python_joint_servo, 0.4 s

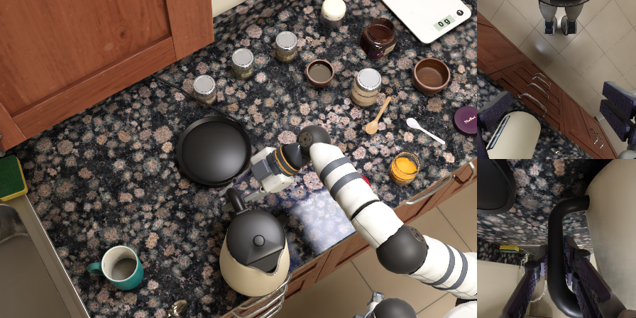R joints 158 -11 -53 79 93 -78 -96, 599 -268 123, 64 46 -62, -60 80 -3, 22. L joints 170 4 86 74 -34 -105 76, 280 -28 204, 0 0 -100, 0 100 0, 120. Torso joints 380. Camera 473 174 1434, 9 -38 -92, -97 -23 0
right.servo_j([2.750, -0.193, -0.918, 1.380, 1.631, -1.369, -1.679])
right.gripper.move(0.022)
left.servo_j([2.959, 0.076, 1.502, 1.294, -0.594, -1.828, 1.319])
left.gripper.move(0.120)
torso.move(0.380)

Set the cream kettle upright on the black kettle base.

right.servo_j([2.754, -0.181, -0.918, 1.358, 1.618, -1.387, -1.643])
right.gripper.move(0.000)
left.servo_j([2.960, 0.077, 1.502, 1.296, -0.593, -1.827, 1.321])
